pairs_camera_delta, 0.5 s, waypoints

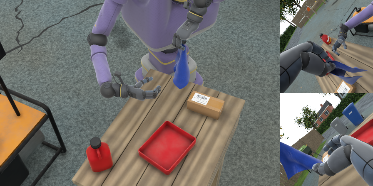R 61 -34 1561, 86 -40 33, 52 62 -59, 45, tips 28 9 106, 26 70 106, 7 70 106. L 173 -193 1472, 10 70 71, 74 -53 42, 0, tips 27 -32 105, 26 -46 105, 7 -46 105. Camera 2112, -6 -65 -75

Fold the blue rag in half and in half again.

R: position x=+0 y=-1 z=+0 rotation rx=+0.5 ry=+0.2 rz=-0.3 grip=-1 thumb thumb_x=+0 thumb_y=+0 thumb_z=+0 index index_x=+0 index_y=+0 index_z=+0 middle middle_x=+0 middle_y=+0 middle_z=+0 | L: position x=+0 y=-2 z=-3 rotation rx=+0.0 ry=+2.7 rz=+0.3 thumb thumb_x=+0 thumb_y=-6 thumb_z=-2 index index_x=+0 index_y=+4 index_z=-2 middle middle_x=+0 middle_y=+4 middle_z=-2
